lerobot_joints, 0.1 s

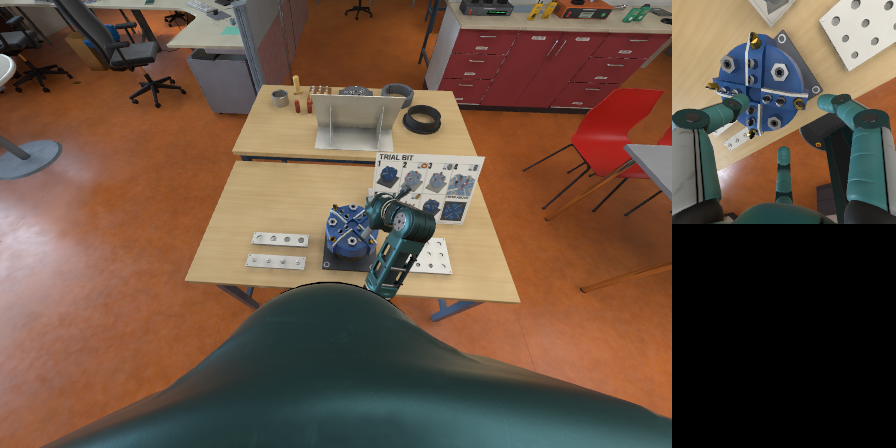R joints 38 13 129 40 -97 152, 445 -156 278, 25 6 -97, -94 -21 -26, 89, tips 0 -54 153, 45 26 153, -46 26 153. Torso joints 747. Camera 98 -7 867, 53 -5 -85, -9 -100 0
{"j1.pos": 37.6, "j2.pos": 13.4, "j3.pos": 128.5, "j4.pos": 39.5, "j5.pos": -97.2, "j6.pos": 151.7, "grip.pos": 60, "thumb_x.pos": 0.0, "thumb_y.pos": -53.5, "thumb_z.pos": 152.6, "index_x.pos": 45.3, "index_y.pos": 26.1, "index_z.pos": 153.1, "middle_x.pos": -45.5, "middle_y.pos": 26.3, "middle_z.pos": 152.7, "t1.pos": 747.2}

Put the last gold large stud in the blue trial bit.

{"j1.pos": 28.8, "j2.pos": 17.2, "j3.pos": 128.1, "j4.pos": 32.4, "j5.pos": -99.9, "j6.pos": 149.7, "grip.pos": 82, "thumb_x.pos": 0.0, "thumb_y.pos": -71.1, "thumb_z.pos": 152.6, "index_x.pos": 61.3, "index_y.pos": 35.1, "index_z.pos": 153.1, "middle_x.pos": -61.5, "middle_y.pos": 35.3, "middle_z.pos": 152.7, "t1.pos": 747.2}
